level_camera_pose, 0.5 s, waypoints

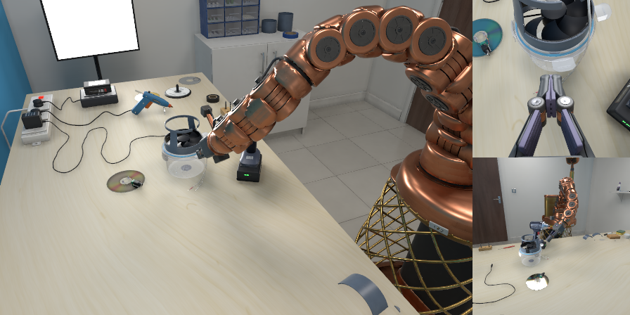R -97 542 840, -43 66 61, 82 1 57, 0. Camera 674, 0 55 83, 100 -1 0
R476636460457566561582501557000

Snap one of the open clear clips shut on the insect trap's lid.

R482633462463564567587500549000
